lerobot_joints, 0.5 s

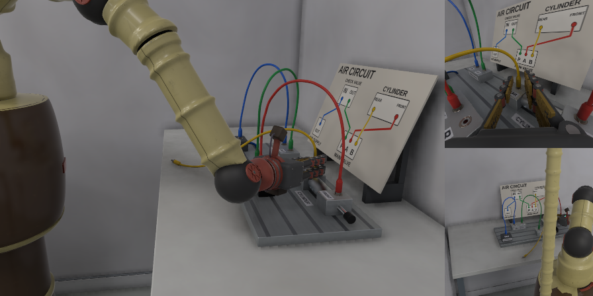R joints 43 61 37 48 100 73 32, 772 -330 862, 86 48 -14, 49 -87 2, 28. Torso joints 257. Camera 322 -1012 1138, 30 91 -29, 95 -32 0
{"j1.pos": 42.8, "j2.pos": 61.3, "j3.pos": 36.6, "j4.pos": 47.7, "j5.pos": 100.4, "j6.pos": 73.4, "j7.pos": 32.4, "grip.pos": 21, "t1.pos": 257.5}

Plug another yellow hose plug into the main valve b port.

{"j1.pos": 49.5, "j2.pos": 53.7, "j3.pos": 40.8, "j4.pos": 53.9, "j5.pos": 95.0, "j6.pos": 74.7, "j7.pos": 24.9, "grip.pos": 21, "t1.pos": 257.5}
